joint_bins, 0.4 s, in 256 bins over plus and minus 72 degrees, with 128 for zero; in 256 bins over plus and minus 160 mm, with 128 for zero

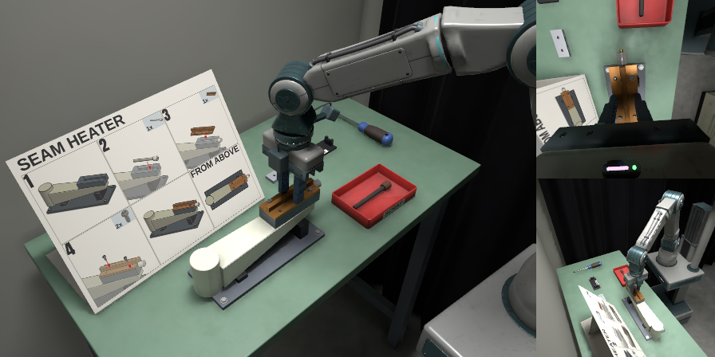R joints -39 21 -3 96 1 62 118, 463 299 118, 0 0 -100, -99 -13 0, 30. Torso joints 429. Camera -62 712 730, 62 -43 -66, -57 -82 -1

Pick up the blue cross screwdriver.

128 126 128 125 128 133 128 69 128
